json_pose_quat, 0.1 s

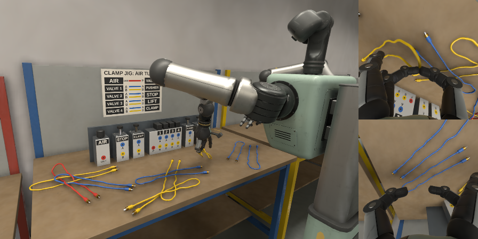R 470 -293 186, 9 -1 -100, -1 100 -1, 40, tips 0 -30 129, 23 103 129, 0 28 130, -23 102 129. L 447 156 114, 16 -7 -98, -45 88 -14, 0, tips 0 10 131, 23 -77 146, 0 -5 132, -23 -77 145. Base. Camera -314 812 527, 80 -54 -25, -55 -83 4
{"right": {"position": [0.470, -0.293, 0.186], "rotation": [0.045, -0.007, 0.999, -0.004], "gripper": 0.040, "thumb": [0.000, -0.030, 0.129], "index": [0.023, 0.103, 0.129], "middle": [0.000, 0.028, 0.130], "ring": [-0.023, 0.102, 0.129]}, "left": {"position": [0.447, 0.156, 0.114], "rotation": [0.070, -0.235, 0.968, -0.056], "gripper": 0.000, "thumb": [0.000, 0.010, 0.131], "index": [0.023, -0.077, 0.146], "middle": [0.000, -0.005, 0.132], "ring": [-0.023, -0.077, 0.145]}, "base": [0.000, 0.000, 0.000]}

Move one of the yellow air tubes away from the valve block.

{"right": {"gripper": 0.039, "middle": [0.000, 0.027, 0.130]}, "left": {"position": [0.408, 0.119, 0.104], "rotation": [0.046, -0.271, 0.960, -0.060], "thumb": [0.000, -0.011, 0.113], "middle": [0.000, 0.026, 0.103], "ring": [-0.023, -0.078, 0.145]}}
